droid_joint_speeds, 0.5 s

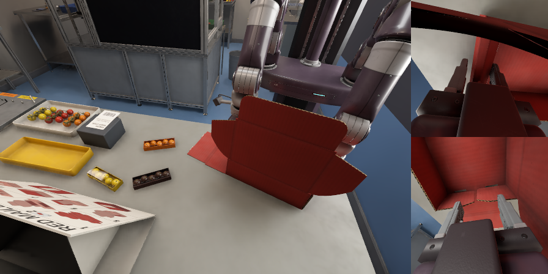R joints -8 34 19 91 1 35 -82, 483 -128 87, 1 1 -100, 100 0 1, 70. L joints -9 42 18 91 7 29 1, 479 111 30, 0 -6 -100, -3 -100 6, 46. Torso joints 733. Base. Camera 927 -4 527, -64 -36 -68, -49 87 0

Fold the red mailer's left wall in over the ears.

[0.00, 0.00, 0.00, 0.00, 0.00, 0.00, 0.00, 0.26, 0.00, 0.01, -0.01, -0.01, -0.15, 0.03, 0.13, 1.00, 0.000, 0.000, 0.000, 0.000]
